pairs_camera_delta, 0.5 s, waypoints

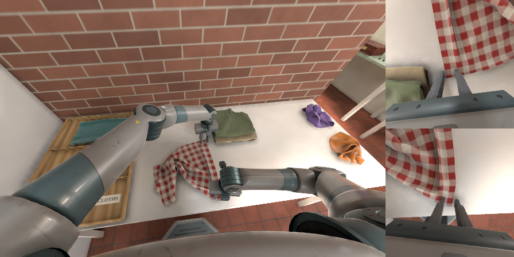R 134 342 699, -1 63 78, 100 6 -4, 32. L 75 83 910, -1 63 77, -98 16 -14, 32. Base. Head -7 51. Camera 1573, 0 -63 -78

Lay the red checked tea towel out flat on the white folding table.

R: position x=-2 y=+5 z=+4 rotation rx=+0.0 ry=-0.1 rz=-1.5 | L: position x=+3 y=+4 z=+5 rotation rx=+0.0 ry=+0.8 rz=+0.4 | base forward=+0 left=+0 turn_left=+0.0
